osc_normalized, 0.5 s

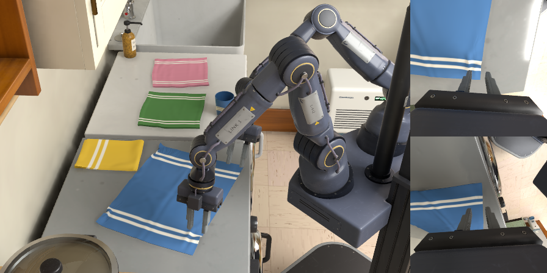R 284 304 50, -20 42 -88, -90 -44 0, 31. L 153 567 52, -9 19 -98, -89 -45 0, 31. Camera -646 1219 1117, 61 -52 -60, -66 -75 -1

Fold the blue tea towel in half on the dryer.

[-0.008, -0.002, -0.209, -0.001, 0.001, -0.036, 0.43, 0.018, 0.049, -0.232, 0.000, 0.002, 0.125, 0.44]
